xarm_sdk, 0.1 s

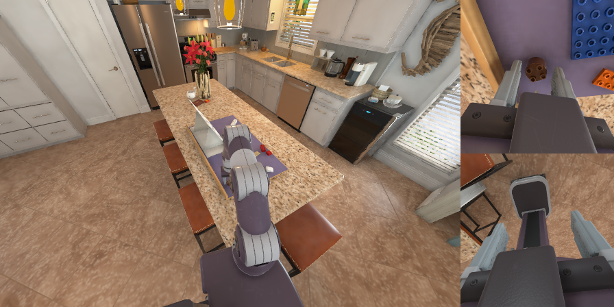R 330 -113 1221, 0 0 -100, 0 -100 0, 94. L 87 615 961, 0 -1 -100, 99 -10 0, 46. Base. Head 76 45. Camera -40 82 1743, 17 69 -71, 97 -24 0
right.set_servo_cartesian([329.6, -113.5, 1220.6, 179.9, 0.0, 0.0])
right.set_gripper_position(850)
left.set_servo_cartesian([87.3, 614.8, 961.2, 180.0, 0.4, 84.2])
left.set_gripper_position(416)
base.move(0.0, 0.0, 0.0)
head.move(76.0, 44.7)

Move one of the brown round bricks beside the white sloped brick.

right.set_servo_cartesian([329.7, -113.8, 1220.5, 180.0, 0.1, 0.0])
left.set_servo_cartesian([87.2, 614.9, 953.1, 180.0, 0.1, 84.1])
left.set_gripper_position(506)
